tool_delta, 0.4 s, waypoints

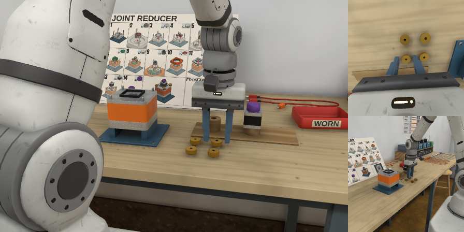R 94 308 688, 0 100 -1, -98 0 22, 36. Base. Camera 334, 0 35 94, 100 1 0

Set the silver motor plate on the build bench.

R501501465 B500500500
